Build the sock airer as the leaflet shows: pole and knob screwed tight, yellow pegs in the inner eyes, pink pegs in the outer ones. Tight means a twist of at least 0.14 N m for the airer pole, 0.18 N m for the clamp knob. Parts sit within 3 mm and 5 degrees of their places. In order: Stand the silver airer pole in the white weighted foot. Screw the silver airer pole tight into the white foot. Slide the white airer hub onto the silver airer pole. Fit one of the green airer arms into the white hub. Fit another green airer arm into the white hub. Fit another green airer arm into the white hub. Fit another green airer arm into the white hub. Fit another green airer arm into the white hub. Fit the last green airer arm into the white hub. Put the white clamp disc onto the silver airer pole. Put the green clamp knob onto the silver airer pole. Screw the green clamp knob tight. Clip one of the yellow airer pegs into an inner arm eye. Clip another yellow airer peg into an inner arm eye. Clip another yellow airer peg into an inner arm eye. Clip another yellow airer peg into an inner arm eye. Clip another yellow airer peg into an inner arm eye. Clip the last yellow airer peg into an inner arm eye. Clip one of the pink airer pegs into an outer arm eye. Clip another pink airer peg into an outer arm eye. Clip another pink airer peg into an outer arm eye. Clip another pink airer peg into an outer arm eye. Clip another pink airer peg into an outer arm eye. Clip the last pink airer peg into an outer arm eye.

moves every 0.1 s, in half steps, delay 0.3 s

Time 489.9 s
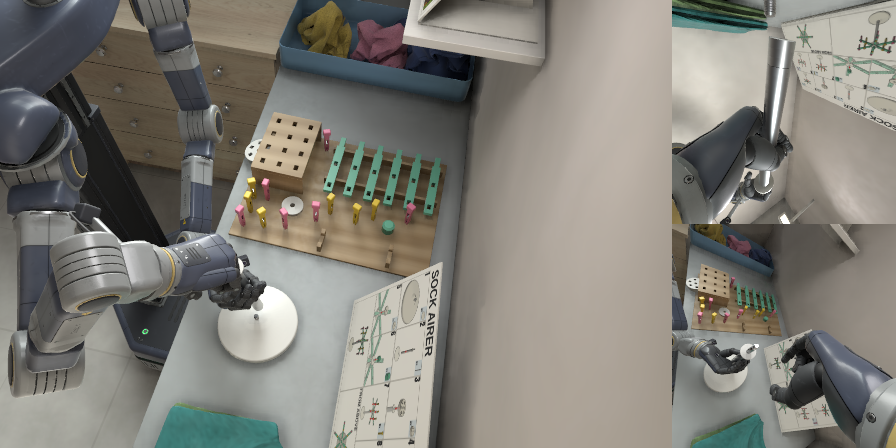C559 R457672328501600500577500564024t515520624i515574625m506543574r490540566l479539560e398685303 L467723350570430486494475597000t512450620i519454623m504448625r488445621l472443609e424733457

hold
hold
L499502502498500501500
L501502502497500503500i500513493r500501500
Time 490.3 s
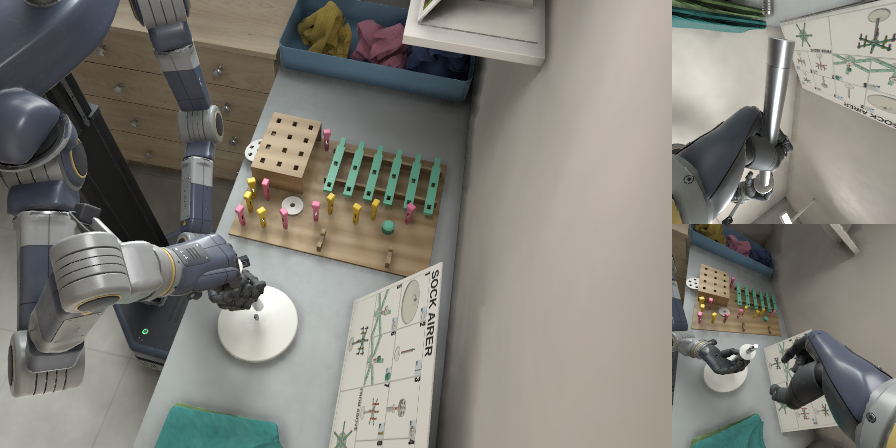C559 R457672328501600500577500564024t515520624i515574625m506543574r490540566l479539560e398685303 L467723350569429486493475597000t512450620i519454623m504448625r488446621l472442609e424733457

L501504502495500506500
L501506502493500504500
L501506502493500504500i499512494r500502499
L501506502495500506500
